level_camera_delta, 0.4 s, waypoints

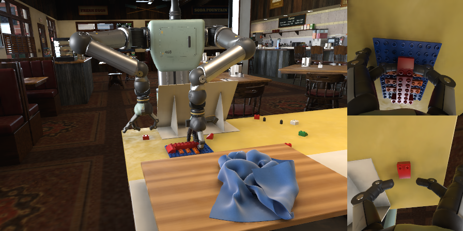R -158 409 1238, 0 100 0, -99 0 -16, 45, tips 0 -32 129, 23 102 129, 0 30 131, -23 101 131. L 95 440 1073, 0 100 2, 21 2 -98, 26, tips 0 23 127, 23 -79 144, 0 -20 129, -23 -79 144. Base. Camera 450, -1 26 97, 100 3 0

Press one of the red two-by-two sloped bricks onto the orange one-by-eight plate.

R500500499500500500501t500500500i500500500m500501500r500503498 L500508501498500499485t500494498i500501500m500511496r500501501 B500500500
